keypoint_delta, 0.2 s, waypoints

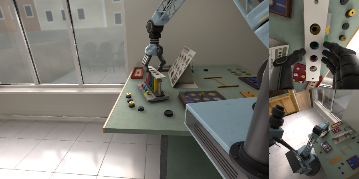R 118 272 1009, -3 100 0, -98 -3 -19, 52, tips 0 -39 176, 30 36 178, 0 36 178, -30 37 178. Base. Camera 441, -2 38 93, 100 5 0

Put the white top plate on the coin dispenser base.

R498501501485500498515501503t500525493i500486497m500485497r500486497 B500500500
